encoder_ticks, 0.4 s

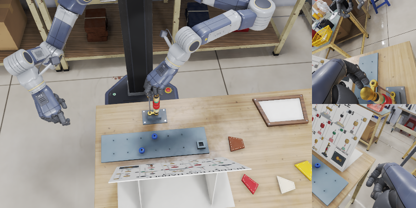R joints 47 48 -31 90 58 -97 -2, 528 -270 204, -9 33 -94, 97 26 0, 28, tips 16 17 107, 16 76 108, 6 44 74, -10 40 66, -22 39 59. L joints 45 89 -88 107 89 -56 1, 442 54 197, -1 1 -100, -48 88 1, 36, tips 15 -22 124, 23 -72 125, 6 -72 125, -10 -41 65, -21 -39 60. Torso joints 561. Base. Camera 1102 -10 1101, -55 5 -83, 9 100 0
2579,2598,1700,3068,2706,948,2028,28,16,17,107,16,76,108,6,44,74,-10,40,66,-22,39,59,2557,3057,1048,3269,3057,1413,2060,36,15,-22,124,23,-72,125,6,-72,125,-10,-41,65,-21,-39,60,561,0,0,2048

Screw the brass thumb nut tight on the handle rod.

2578,2602,1701,3068,2707,946,2030,28,16,17,107,16,77,107,6,44,74,-10,40,66,-22,39,59,2487,3150,998,3374,2772,1321,2737,35,15,-22,124,23,-72,125,7,-73,125,-10,-40,65,-21,-39,60,558,0,0,2048
